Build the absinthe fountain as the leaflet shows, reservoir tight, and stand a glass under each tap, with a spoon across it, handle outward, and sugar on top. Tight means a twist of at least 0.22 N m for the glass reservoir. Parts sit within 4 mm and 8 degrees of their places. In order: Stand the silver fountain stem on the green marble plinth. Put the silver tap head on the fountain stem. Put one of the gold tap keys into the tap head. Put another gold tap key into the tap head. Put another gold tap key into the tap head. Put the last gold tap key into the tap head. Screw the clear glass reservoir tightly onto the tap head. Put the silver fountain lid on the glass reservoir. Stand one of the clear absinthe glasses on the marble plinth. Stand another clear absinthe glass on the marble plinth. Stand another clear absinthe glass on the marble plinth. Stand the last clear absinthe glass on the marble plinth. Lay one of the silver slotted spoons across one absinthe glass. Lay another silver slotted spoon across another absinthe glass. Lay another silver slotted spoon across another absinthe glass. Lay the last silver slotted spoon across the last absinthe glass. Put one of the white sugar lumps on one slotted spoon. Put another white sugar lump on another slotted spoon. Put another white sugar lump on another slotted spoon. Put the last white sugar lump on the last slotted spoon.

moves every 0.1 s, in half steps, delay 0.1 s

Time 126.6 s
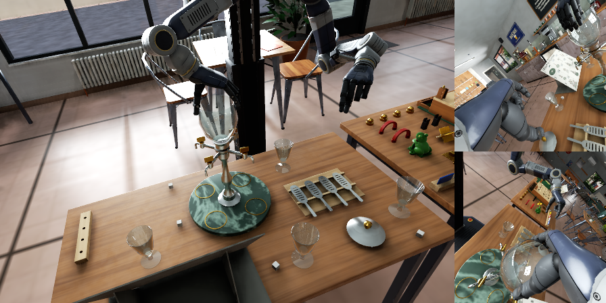C537 R482593425500600500595500531096t515488622i521609623m504603626r488602622l472599605e514517454 L577609435474586457545550574048t515496624i515411625m506457574r490460566l479461559e598611543

R500502502500516500500t499515502i499481505
R500500502500526500500t499514502i498482505m500492500e499490504
R500498502500534500500t499513502
R500498502500536500500i498482505
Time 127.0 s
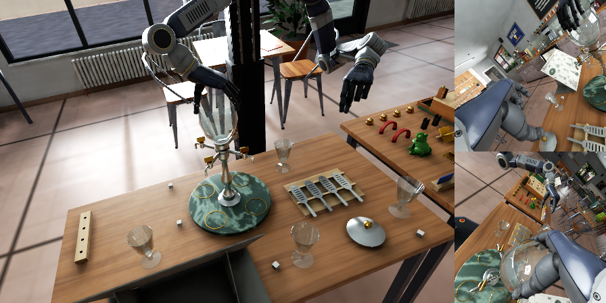C537 R482593425500600500598500517096t515488623i521610623m505603626r488602622l472599605e514515454 L577609435474586457545550574048t515496624i515411625m506457574r490460566l479461559e598611543

R500498502500536500500t498512502m500493500
R502498502500538500500e506488511
R502500502500538500500t498511502
R500500502500536500500
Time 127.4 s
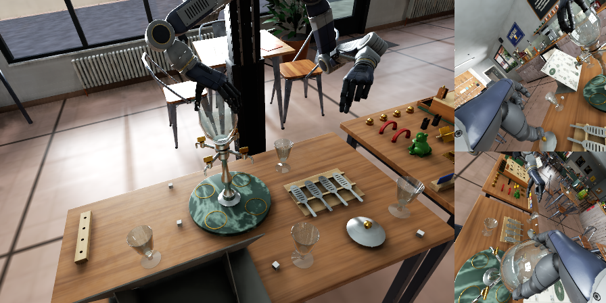C537 R483593425500600501599500489096t516487622i521610622m505603626r488602622l472599605e515513456 L577609435474586457545550574048t515496624i515411625m506457574r490460566l479461559e598611543

R500500502500536500500i499483505e519506512
R500500500500538500500e525516513
R500500500500536500500
R500500502498536500500
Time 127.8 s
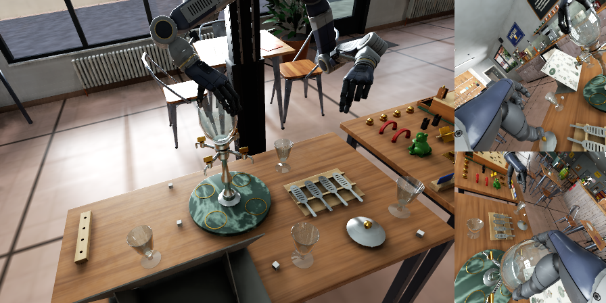C537 R483593425501600501593500462096t515487622i521610623m505603626r488601622l472599605e519514459 L577609435474586457545550574048t515496624i515411625m506457574r490460566l479461559e598611543

R500500502498538500500e527512521
R500500500500536500500e531524522
R500500500500536502500
R500500500500536500500e530520526
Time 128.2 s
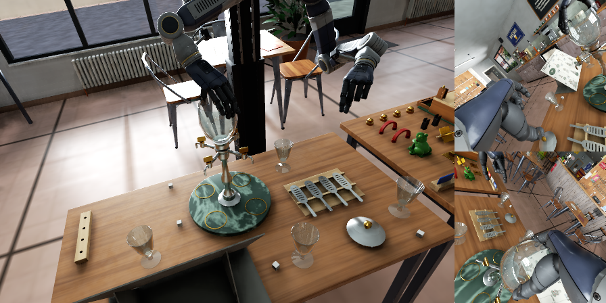C537 R484593424500600500579500439096t515487622i521610623m505603625r488601622l472599605e524516464 L577609435474586457545550574048t515496624i515411625m506457574r490460566l479461559e598611543

R500500500500538500500e532528526
R500500500500536500500
R500500500500536500500
R498500500500536500500e528520537
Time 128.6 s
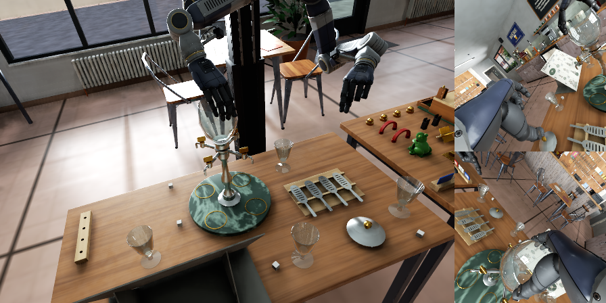C537 R484593424500600500562500421096t515487622i521609623m505602625r488601622l472599605e531520470 L577609435474586457546550574048t515496624i515411625m506457574r490460566l479461559e598611543

R498500500500536500500e533534538
R500500500500538500500
R500500500500538500500
R498500502500536502500e526524546
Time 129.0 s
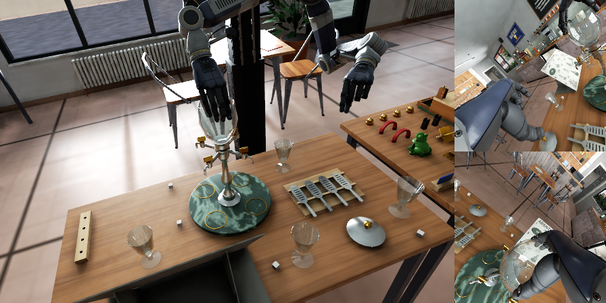C537 R484593423501600500534500406096t515487622i521609623m505602625r488601622l472599605e537524478 L577609435474586457545550574048t515496624i515411625m506457574r490460566l479461559e598612543

R498500502500536502500e526538546
R500500500498536500500 Le508498498
R500500500498536500500
R498502500500536500500t500510502i498486504m499495500
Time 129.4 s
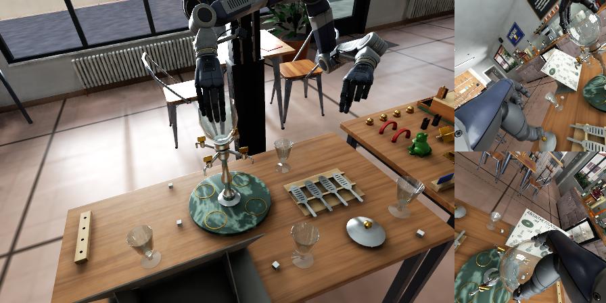C537 R484593423500600500507500400096t515487622i521609623m505602625r488601622l472599605e542530488 L577609435474587457545550574048t515496624i515411625m506457574r490460566l479461559e598611543

R498502498500536500500t500507502i499489504m499496501r501499500
R498502498500530500500
R498502500500520500500e506514519
R498502502500510500500t500506501i499494502m500498500r501500500
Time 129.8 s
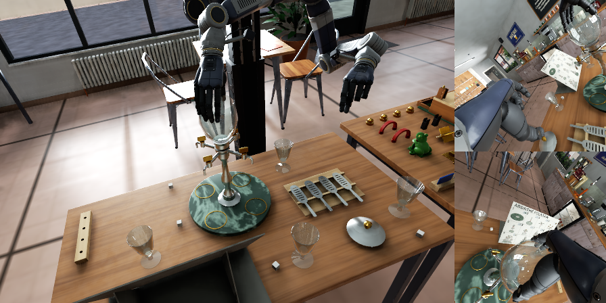C537 R484593422501600500483500401096t514485622i521607624m504602626r488601622l472599605e544530496 L577609435474586457545550574048t515496624i515411625m506457574r490460566l479461559e599611543

R498502502500504500500
hold
Rt501504501r500499500
Rt501505501i499493502m500497500
Rt501506502
Rt501508502i500492503m500497500r500499500
R497502503500508500500
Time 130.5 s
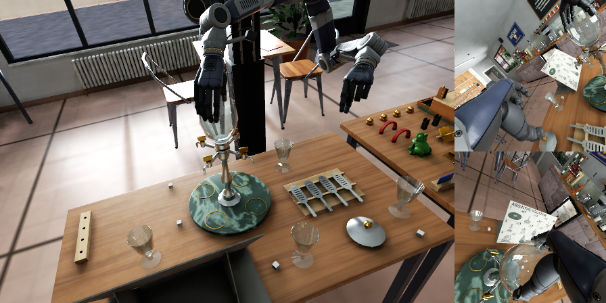C537 R484593422500600500480500402096t515486622i521607624m504601626r488601622l472599605e545532497 L577609435473586457545550574048t515496624i515411625m506457574r490460566l479461559e598611543

R496502501500516500500t501513503i500492502
R496502499502526500500i499491503m500496501r500498500
R496502499500534500500t500512503m500495501
R496502499500538500500
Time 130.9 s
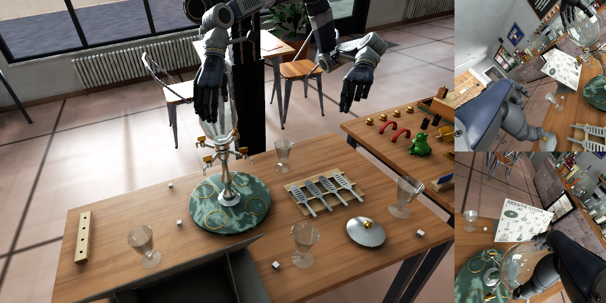C537 R484593422501600500469500405096t515488622i521606624m504602625r488602622l472599605e545532499 L577609435474586457545550574048t515496624i515411625m506457574r490460566l479461559e598611543

R496502501500538500500
R496504501500538500500
R496504501500538500500
R496504501500538500500
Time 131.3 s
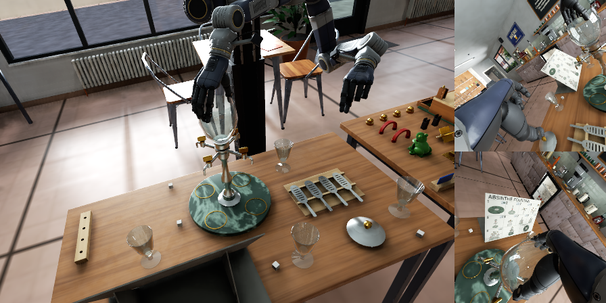C537 R484593422501600500444500417096t515487622i521607624m504602626r488601622l472599605e546535503 L577609435473586457545550574048t515496624i515411625m506457574r490460566l479461559e598611543

R496504501500538500500
R496504501500538500500
R496504499500538502500e498528490
R496504499500538502500t500513503r500497501 Le505504497
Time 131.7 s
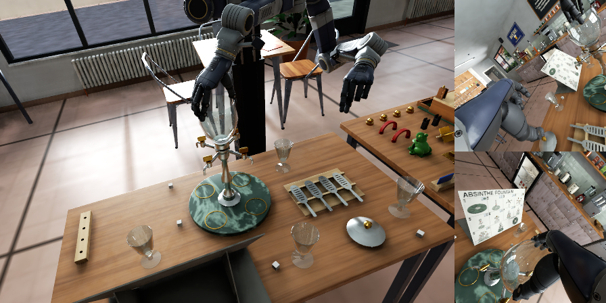C537 R483593421501600499423500436096t515487622i521607624m504602626r488601622l472599605e546541504 L577609435473586457545550574048t515496624i515411625m506457574r490460566l479461559e598611543

R496504501500538500500e498524482
R495504503500538500500 Le507504496
R496504501500538500500t500508502i500493502m500496500r500498500
R494504501500538500500
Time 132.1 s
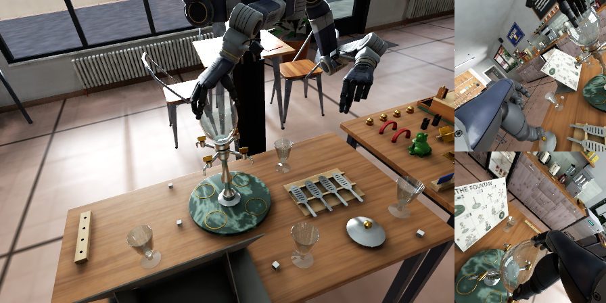C537 R483593421500600499408500460096t515487622i521607624m504602626r487601622l472599605e546545501 L577609435473586457545550574048t515496624i515411625m506457574r490460566l479461559e600612543

R493504504502538500500
R494504501502538500500t499509502r501497501
R496502499500538500500
R496502501500538500500
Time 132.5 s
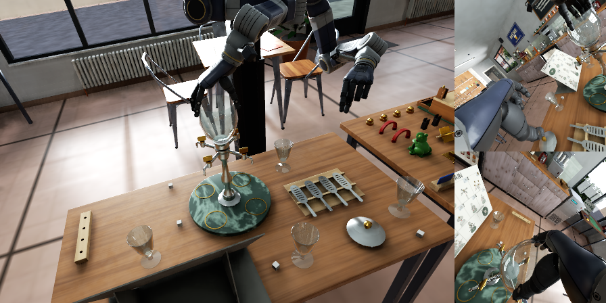C537 R482593421501600500401501487096t515487622i521605624m504603626r487601622l472599605e545548495 L577609435473586457545550574048t515496624i515411625m506457574r490460566l479461559e599611543

R496502501500538500500t500509502m499494501e491504467
R495502503500538500500t500510502i499494502
R495504503500538500500t500511502i499493502m500493500
R495504503500538500500e488498464
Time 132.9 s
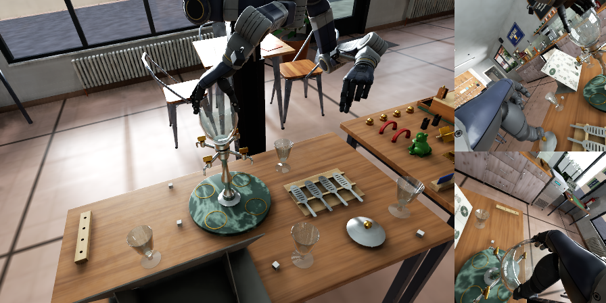C537 R482593421500600499401501515096t515488623i521606624m504603626r488602622l472599605e543549489 L577609435474586457545550574048t515496624i515411625m506457574r490460566l479461559e599611543

R494504501502538500500
R496504501502538500500
R497504503500538502500e484498465
R495504503500538502500t498510502i500492503m500491501r501495501
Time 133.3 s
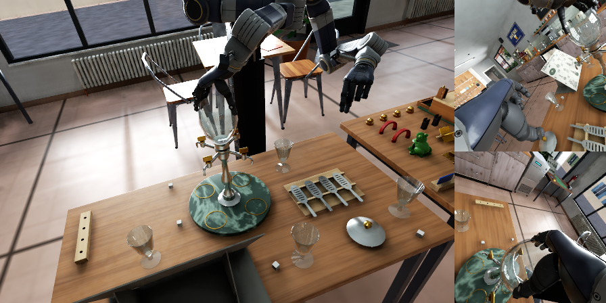C537 R482593421501600499409501542096t516489623i521606624m504603625r488602622l472599605e540548481 L577609435473586457545550574048t515496624i515411625m506457574r490460566l479461559e599612543

R495504503502538500500
R495504503502538500500e482488463
R497506503502538500500e483470467
R497504503502538500500t498511502i499490503m499493501r501497501e481466467 Le503498497
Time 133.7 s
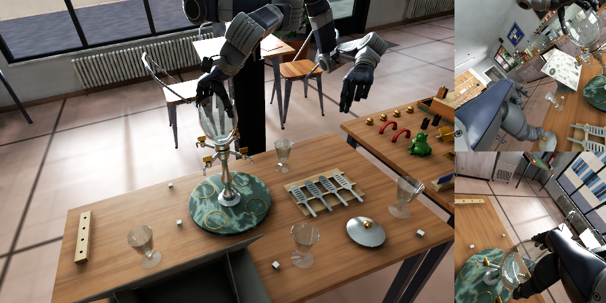C537 R481593422500600499425501566096t515488623i521608623m504603625r488601622l472599605e537546474 L577609435473586457545550574048t515496624i515411625m506457574r490460566l479461559e599611543

R497506503500538500500e479460468
R498504502500538500500e477454468 Le505504497
R498504502502538500500e475462469
R497506503502538500500e473464469
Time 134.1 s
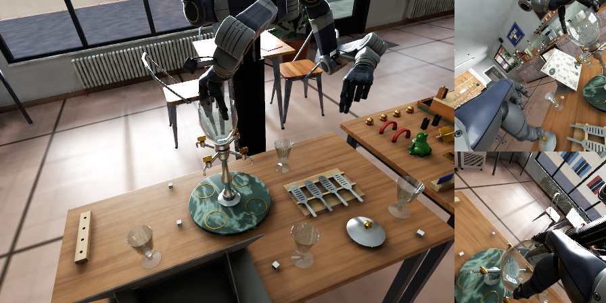C537 R481593422500600499446501584096t515489623i521606624m504603626r488602622l472599605e533537468 L577609435473586457545550574048t515496624i515411625m506457574r490460566l479461559e599612543

R497504505502538500500e473470471
R499504504502536500500e471468471
R497504503500536500500e472474473
R497504505500538500500
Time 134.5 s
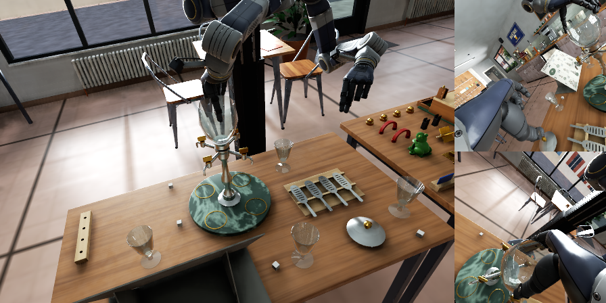C537 R480593422500600499469500595096t515489623i521607624m504603626r488602622l472599605e527529462 L577609435474586457545550573048t515496624i515411625m506457574r490460566l479461559e598611543

R499504504502538500500
R498504502502530500500e482500481
R498504502502522498500
hold
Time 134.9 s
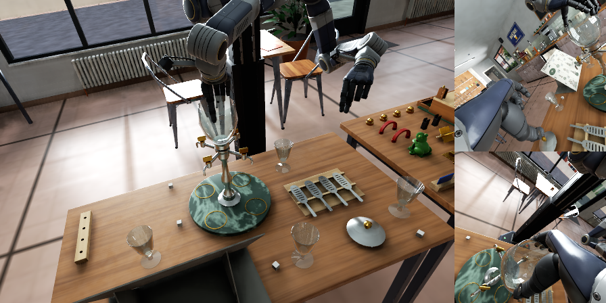C537 R480593423499600499497501600096t514489623i521607624m504603626r488602622l472599605e523527458 L577609435474586457545550574048t515496624i515411625m506457574r490460566l479461559e598611543

Rt500510502i499493503
hold
hold
R498504502500510500500
R498504502500518500500
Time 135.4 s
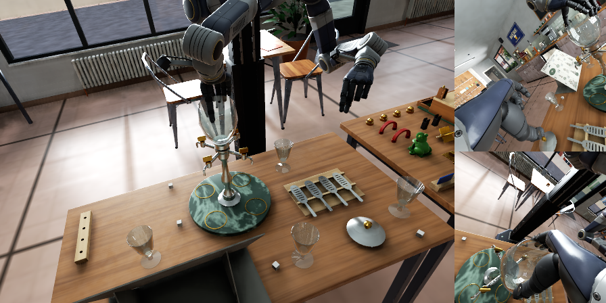C537 R480593423500600499502501600096t515489623i521609623m504603626r488601622l472599605e523526458 L577609435474586457545550574048t515496624i515411625m506457574r490460566l479461559e598611543

R498504502502520500500e483488487
R498504500502520500500e479476488
hold
hold
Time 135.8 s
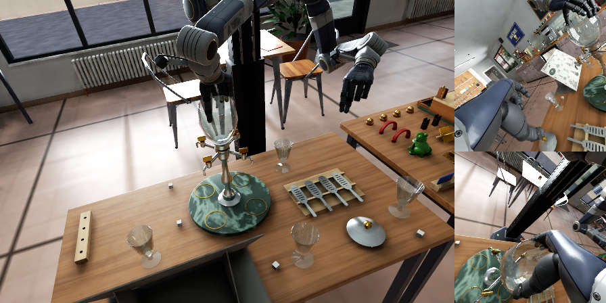C537 R480593423499600500516500599096t515488623i521609623m504603626r488601622l472599605e520523456 L577609435474586457545550574048t515496624i515411625m506457574r490460566l479461559e598611543

hold
R498500500
R498496500t498510502
R498494502
R498492502
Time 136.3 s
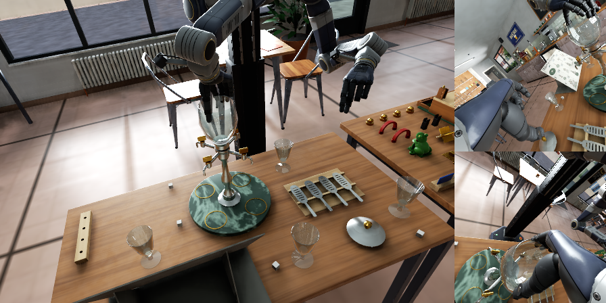C537 R480593423499600500518500598096t515488623i521608623m504603626r488601623l472599605e520523456 L577609435474586457545550574048t515496624i515411625m506457574r490460566l479461559e598611543

hold
R498492502
hold
R499492504
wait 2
R498496502t498508501i500494502m500495500r500498500
Rt499503501i500498501m500498500r500499500
Rt500499500i500501500m500501500r500501500l500501499
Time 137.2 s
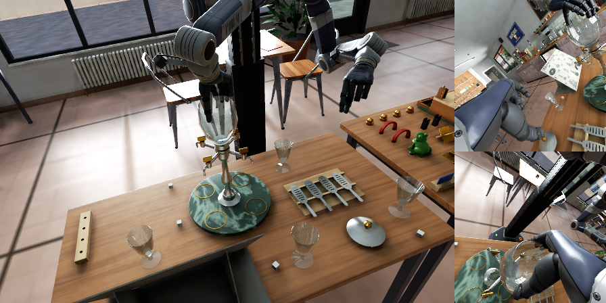C537 R480593423499600500518500598096t515488623i521608623m504602626r488601623l472599605e520523456 L577609435474586457545550574048t515496624i515411625m506457574r490460566l479461559e598611543

Rt500497500i500502499m500502500r500502500l500502498
Rt500498499i500505497m500504499r500504500l500504498
Rt500497499i500505497m500504499r500505499l500505497
Rt501491495i500511493m500512494r500513493l500514491
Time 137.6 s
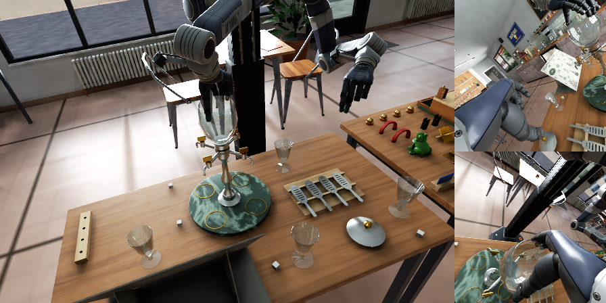C537 R480592423499600500518500598096t515484621i521611622m504605625r487604622l471602603e520523456 L577609435474586457545550574048t515496624i515411625m506457574r490460566l479461559e598611543

Rt501486491i500512491m500516490r500516490l499517486
Rt503488492i500509493l499514489
Rt500494496i500503498r500508495l500505495
Rt500500499l500501499
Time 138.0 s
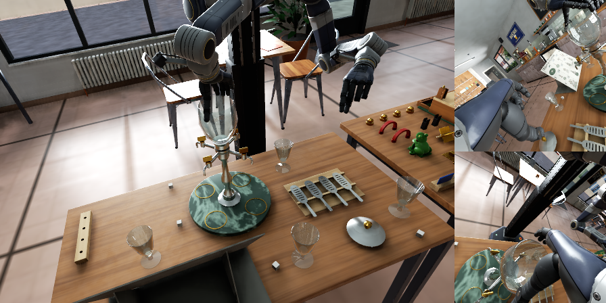C537 R480592423500600500518500598096t517471614i521622613m504621616r487620613l471618592e520523456 L577609435474586457545550574048t515496624i515411625m506457574r490460566l479461559e598611543

Rt498501500
hold
hold
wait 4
R498500502500486500500e500496502
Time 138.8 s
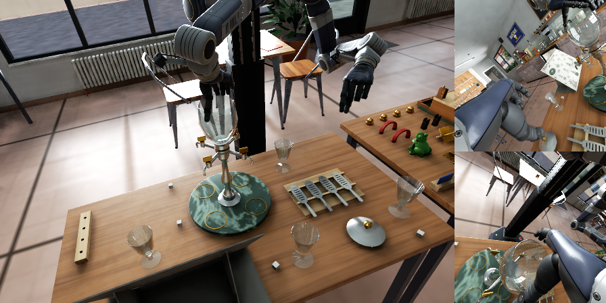C537 R480592423499600500518500598096t515472614i521622614m504622615r487622612l471618591e520523456 L577609435474586457545550574048t515496624i515411625m506457574r490460566l479461559e598611543

R498500500500470500500
R500500498500452500500
R500500498500440500500e528506525
R502500498500434500500
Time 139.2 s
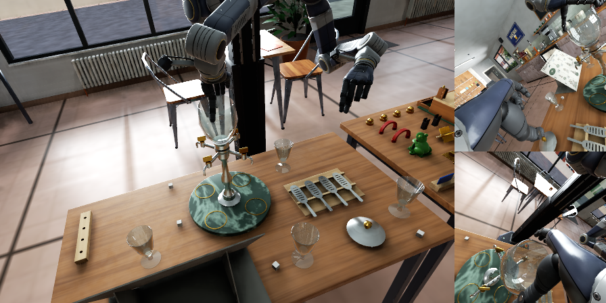C537 R480593423500600500491500600096t515472614i521622614m504622615r487622612l471618591e522523458 L577609435474586457545550574048t515496624i515411625m506457574r490460566l479461559e598611543

R500498498500432500500e533500538
R500498500500432500500
R502498500500432500500e532494546
R502500500498432500500
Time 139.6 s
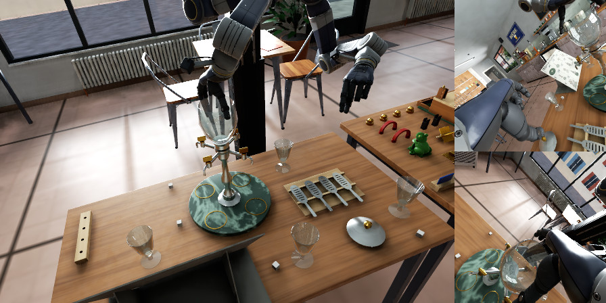C537 R481593422500600500448500586096t515472614i521622615m504622615r487622612l471618591e529523466 L577609435474586457545550574048t515496624i515411625m506457574r490460566l479461559e599611543

R502500500500434500500e538514555
R502498500500434500500
R502500500500432500500e533524560
R502500500500432500500e532534563
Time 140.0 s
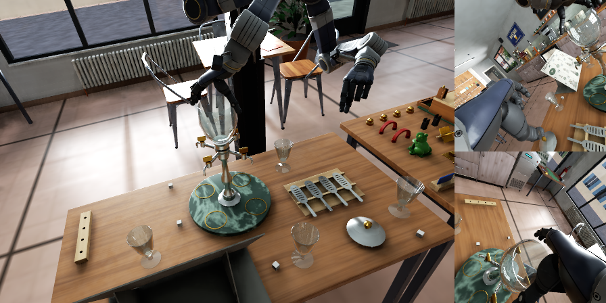C537 R482592421501600500410501543096t515472614i521622615m504622615r487622612l471618591e537524478 L577609435473586457545550574048t515496624i515411625m506457574r490460566l479461559e598611543

R502498500498432500500e527532562
R502498500498432500500e523526559
R500500502500434500500
R500500502500434502500e512514548
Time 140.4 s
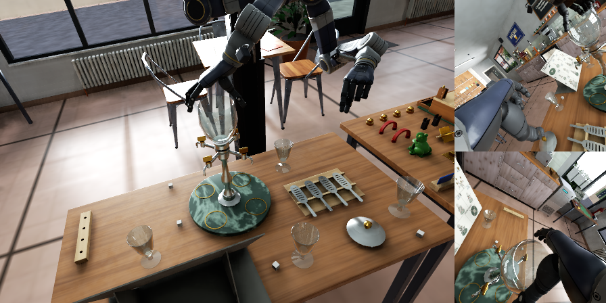C537 R482593421501600500400500493096t515472614i521622615m504622615r487622612l471618591e543530492 L577609435473586457545550574048t515496624i515411625m506457574r490460566l479461559e599611543

R500500502500432500500e512526547
R501500504500432500500e508522539
R501500506500432500500e504502530
R501500504500432500500e502498518
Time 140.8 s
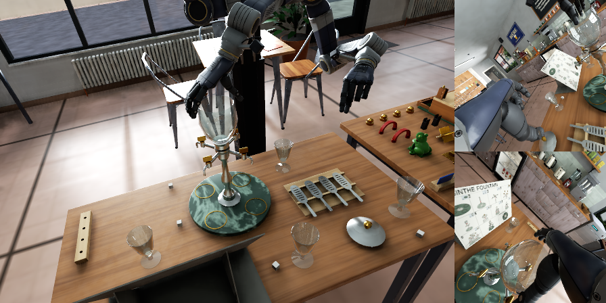C537 R483593421501600500413501451096t515472614i521622615m504622615r487622612l471618591e545533502 L577609435473586457545550574048t515496624i515411625m506457574r490460566l479461559e599612543

R499500504500432500500e503506503 Le498494500
R501498504500432500500e502506489
R501500504500432500500e498498474
R499504506500432500500
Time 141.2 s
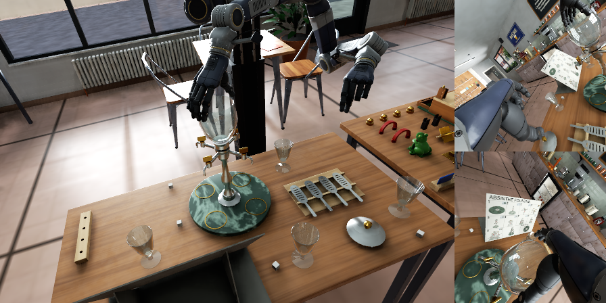C537 R484593422500600501454501411096t515472614i521622615m504622615r487622612l471618591e546533503 L577609435473586457546550573048t515496624i515411625m506457574r490460566l479461559e599611543

R499498504498430500500
R499498504498430498500
R499498506500430498500e477492421
R497500507500432500500
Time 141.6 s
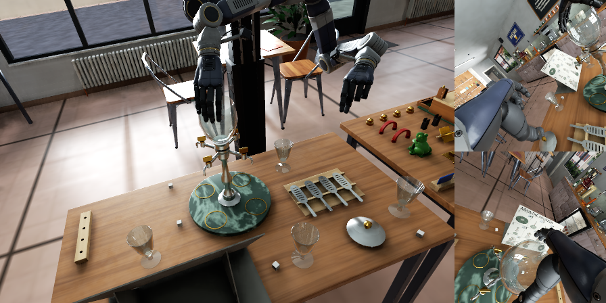C537 R484593423500600500503500400096t515472614i521622615m504622615r487622612l471618591e543532492 L577609435473586457545550574048t515496624i515411625m506457574r490460566l479461559e599611543

R497500505500432500500
R497500505502430500500e459494415
R497500505502430498500
R495498505500432498500
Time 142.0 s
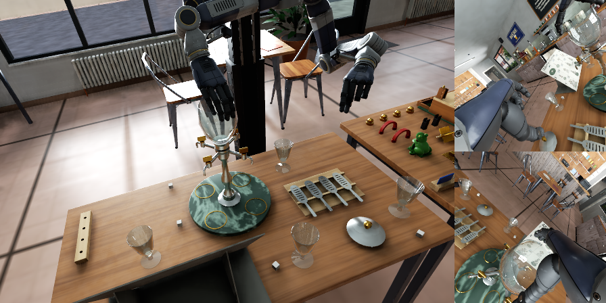C537 R484593424500600500553500415096t515472614i521622615m504622615r487622612l471618591e537531475 L577609435474586457545550574048t515496624i515411625m506457574r490460566l479461559e599611543

R495500507502432500500e455488442
R495500505502432500500e451454451
R495498505500432500500e446438458
R495498505500432500500e454456465
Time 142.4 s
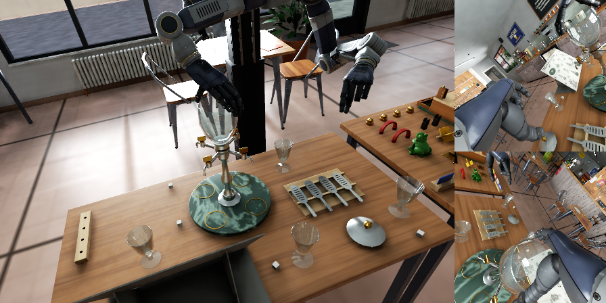C537 R483593424500600500588500452096t515472614i521622615m504622615r487622612l471618591e527527462 L577609435474586457545550574048t515496624i515411625m506457574r490460566l479461559e599611543

R495500505500432500500e459472472
R495500503500432500500e462478477
R494498501500434500500e466474483
R494498501500448500500
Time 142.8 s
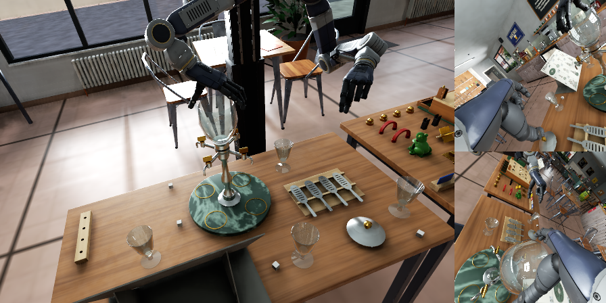C537 R482593425500600500600500502096t515472614i521622615m504622615r487622612l471618591e518519456 L577609435474586457545550574048t515496624i515411625m506457574r490460566l479461559e599611543

R497498503500462500500e488498490
R497498505502480500500
R498498502
hold
